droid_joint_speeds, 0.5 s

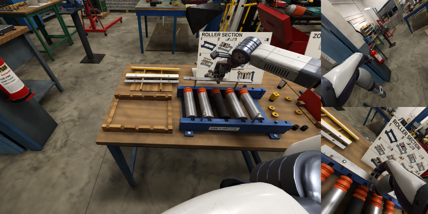R joints 103 89 -104 99 64 -61 46, 514 -566 134, 1 0 -100, 88 -48 1, 20, tips 15 29 124, 24 64 125, 6 64 125, -10 43 56, -22 42 51. L joints 96 98 -57 129 81 -68 35, 441 395 374, 42 0 -91, -91 0 -42, 96, tips 15 12 123, 21 -106 124, 4 -106 125, -13 -107 122, -28 -104 102. Torso joints 683. Base. Camera 122 -37 545, 61 -31 -72, -45 -89 0

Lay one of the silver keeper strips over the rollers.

[-0.03, 0.00, -0.01, 0.01, -0.03, 0.02, 0.03, 0.95, 0.000, 0.000, 0.000, 0.000, 0.000, 0.000, 0.000, 0.000, 0.000, 0.000, 0.000, 0.000, 0.000, 0.000, 0.000, 0.00, 0.00, 0.00, 0.00, 0.00, 0.00, 0.00, 0.00, 0.000, 0.000, 0.000, 0.000, 0.000, 0.000, 0.000, 0.000, 0.000, 0.000, 0.000, 0.000, 0.000, 0.000, 0.000, 0.000, 0.000, 0.000, 0.000]
